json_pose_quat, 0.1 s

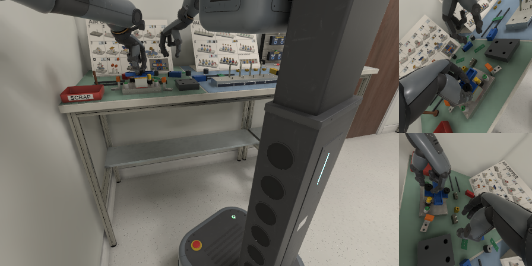R 508 -29 987, 0 0 -100, 88 47 0, 36, tips 17 20 124, 26 73 125, 6 73 125, -13 40 66. L 494 129 942, -1 0 -100, -69 72 1, 8, tips 17 -30 123, 25 -66 124, 6 -44 74, -13 -41 66. Base. Camera -278 454 1104, 68 -55 -48, -63 -78 1
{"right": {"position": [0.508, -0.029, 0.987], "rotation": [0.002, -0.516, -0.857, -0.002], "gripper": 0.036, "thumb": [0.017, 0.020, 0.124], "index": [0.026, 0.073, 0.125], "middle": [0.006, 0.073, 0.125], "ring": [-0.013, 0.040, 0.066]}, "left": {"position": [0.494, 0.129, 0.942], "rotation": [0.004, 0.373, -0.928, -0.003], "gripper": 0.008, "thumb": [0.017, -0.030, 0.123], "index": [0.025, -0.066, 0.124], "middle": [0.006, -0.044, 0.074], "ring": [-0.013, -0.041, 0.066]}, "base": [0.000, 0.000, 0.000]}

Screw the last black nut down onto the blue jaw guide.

{"right": {"position": [0.508, -0.029, 0.988], "gripper": 0.037, "thumb": [0.017, 0.021, 0.124], "middle": [0.006, 0.074, 0.125]}, "left": {"position": [0.497, 0.131, 0.942], "rotation": [0.004, 0.198, -0.980, -0.003], "gripper": 0.000, "thumb": [0.018, -0.042, 0.119], "index": [0.024, -0.054, 0.120], "middle": [0.006, -0.044, 0.072], "ring": [-0.013, -0.041, 0.063]}, "base": [0.000, 0.000, -0.001]}
